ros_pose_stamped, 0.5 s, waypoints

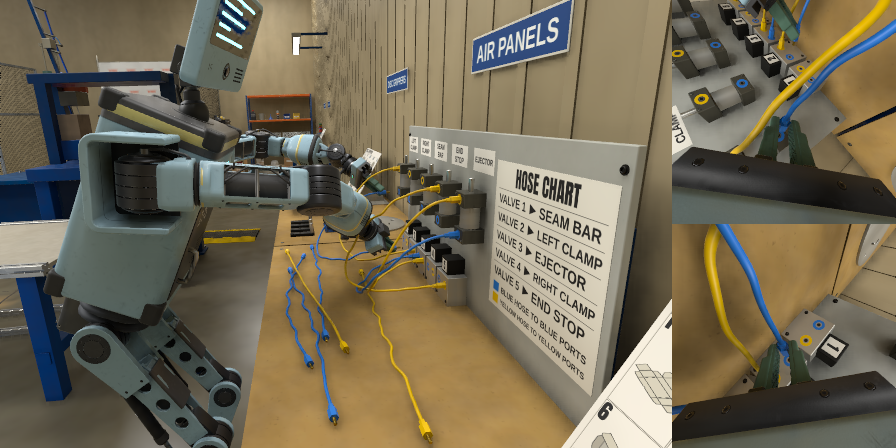R 624 177 56, 65 48 -58, 1 77 64, 14. L 626 349 207, 63 -55 -54, 1 70 -71, 14. Base. Camera 331 -1044 466, 10 96 -26, 99 -11 -3
right_pose: {position: {x: 0.6245, y: 0.1775, z: 0.0561}, orientation: {x: 0.124, y: 0.881, z: 0.319, w: 0.326}}
right_gripper: {position: 0.0144}
left_pose: {position: {x: 0.6263, y: 0.3488, z: 0.2069}, orientation: {x: -0.126, y: 0.870, z: -0.363, w: 0.310}}
left_gripper: {position: 0.0144}
base: {forward: 0.0000, left: 0.0000, turn_left: 0.000}

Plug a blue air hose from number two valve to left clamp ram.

right_pose: {position: {x: 0.6545, y: 0.1763, z: 0.0561}, orientation: {x: 0.117, y: 0.881, z: 0.321, w: 0.326}}
right_gripper: {position: 0.0004}
left_pose: {position: {x: 0.6563, y: 0.3476, z: 0.2069}, orientation: {x: -0.126, y: 0.870, z: -0.363, w: 0.310}}
left_gripper: {position: 0.0004}
base: {forward: 0.0006, left: 0.0000, turn_left: 0.000}
